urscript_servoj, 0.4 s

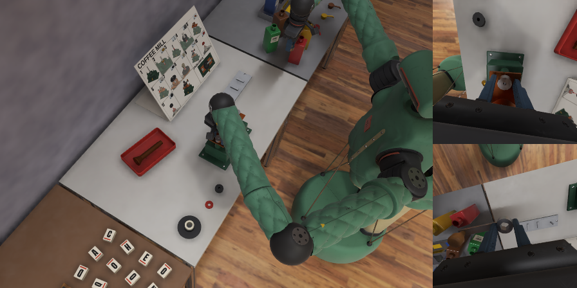R joints 116 67 -84 130 -62 106 -91, 509 -303 242, 0 0 -100, 38 93 0, 33. L joints 112 41 -101 106 107 -89 -57, 741 135 140, 0 0 -100, 86 -51 0, 36. Torso joints 480. Camera 691 897 1384, 4 -51 -86, -99 -15 4
servoj([2.0319, 1.1761, -1.4642, 2.2717, -1.0847, 1.8455, -1.5831]) # right
rq_move(177) # right
servoj([1.9594, 0.7071, -1.7582, 1.8419, 1.8626, -1.5578, -1.0003]) # left
rq_move(171) # left
set_torso([0.480])

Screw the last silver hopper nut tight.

servoj([2.0323, 1.1751, -1.4646, 2.2714, -1.0846, 1.8477, -1.5826]) # right
rq_move(254) # right
servoj([2.0057, 0.7011, -1.8185, 1.8441, 1.8888, -1.5153, -0.3276]) # left
